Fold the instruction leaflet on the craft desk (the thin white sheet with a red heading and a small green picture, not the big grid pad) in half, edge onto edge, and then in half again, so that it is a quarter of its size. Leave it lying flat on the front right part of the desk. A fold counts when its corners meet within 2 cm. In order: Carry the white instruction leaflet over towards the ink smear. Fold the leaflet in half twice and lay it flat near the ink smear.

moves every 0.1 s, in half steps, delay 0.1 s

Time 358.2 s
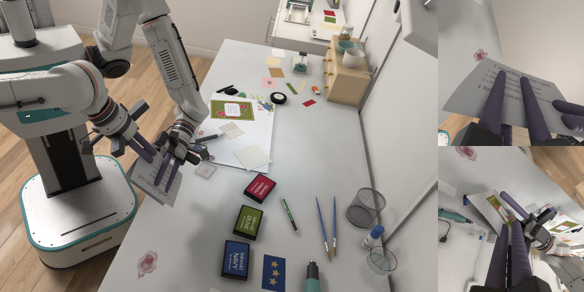C543 R477645386549586514418540540009e348602367 L480662375471531410499405468025e452565474

L497498499500500500494
hold
L498498501500500500493
L498496501500500500504
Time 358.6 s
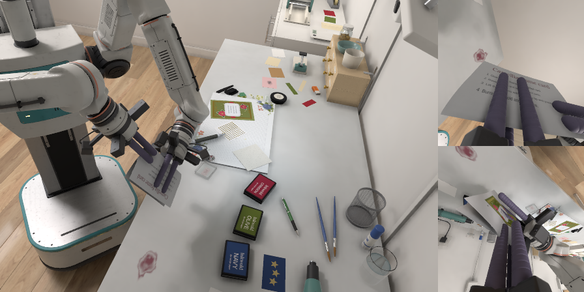C543 R477645386549586514418540540009e348602367 L480663375471531410499405468016e452565474

hold
L498498501
L498498501499500498493
L498498501499500498493
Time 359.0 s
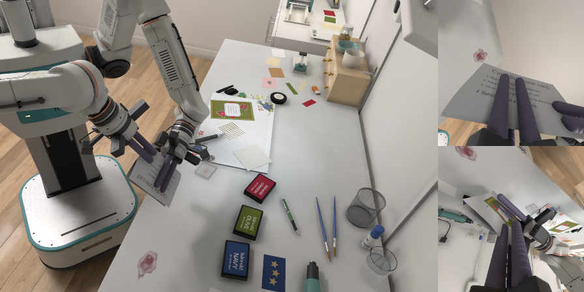C543 R477645386549586514418540540009e348602367 L480662375471531410499405468015e452565474

L498498501500500500493
hold
L498498501500500500495
L498498501500500500495
L498498501500500500495
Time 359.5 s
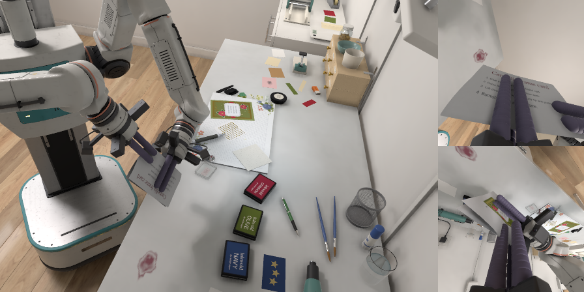C543 R477645386549586514418540540009e348602367 L480662375471531410499405468009e453566474

hold
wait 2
R496496500500500500519
R491496500500500500540
R485490496500500500540
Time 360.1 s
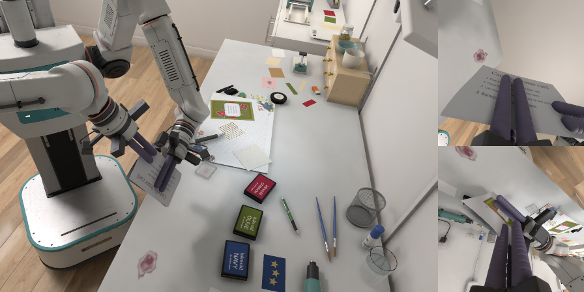C543 R477645386549586514418540540010e348602367 L480662375471531410499405468009e453566474

R482484491 L496496502499498503500
R487470482 L496496502506492522500
R499458470 L498498501513486542500e515502508
R524460462 L498498501519480559500
